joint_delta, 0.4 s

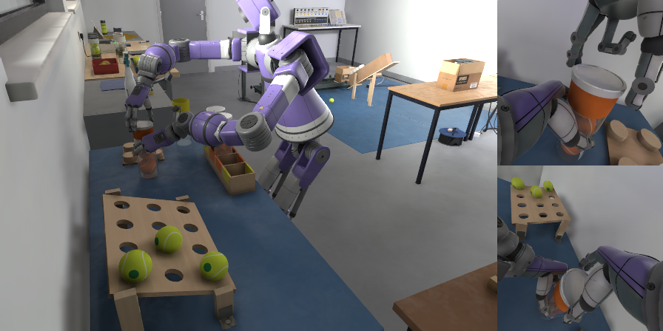R joints 112 30 -91 90 77 -53 21, 578 -8 214, 0 1 -100, 73 68 1, 92, tips 15 -7 124, 24 101 125, 6 100 125, -10 40 66. L joints 79 35 -80 102 12 -47 123, 577 -10 112, 25 -69 -68, -94 -33 -1, 67, tips 16 -6 124, 24 -88 126, 7 -89 125, -10 -43 55. Torso joints 454. Base. Camera 690 1245 668, -35 -81 -46, -92 39 0

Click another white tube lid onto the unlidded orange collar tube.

R528559502577514476517501t500500500i500500500m500500500r500500500 L498499500498497501501485t500468496i498515499m500516497r500500500 B500500500
